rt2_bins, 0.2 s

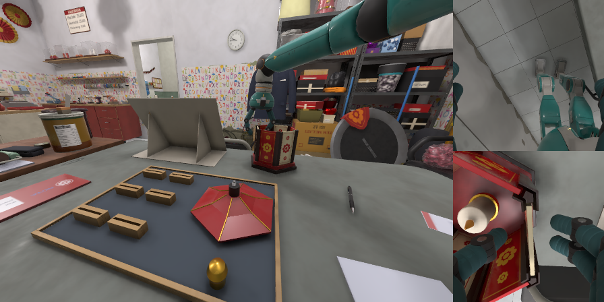R 496 -587 139, 4 4 -100, 79 61 6, 42, tips 0 -30 145, 12 29 147, -12 29 147. L 426 236 332, 0 0 -100, 0 -100 0, 126, tips 0 75 145, 12 -74 147, -12 -74 147. Base. Head -46 20. Camera 168 -67 272, 66 -67 -34, -72 -70 0

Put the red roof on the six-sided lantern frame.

0 127 129 135 128 128 128 170 128 128 128 128 128 128 128 128 128 128 128 128 128 128 128 0 128 128 128 128 128 128 128 128 128 128 128 128 128 128
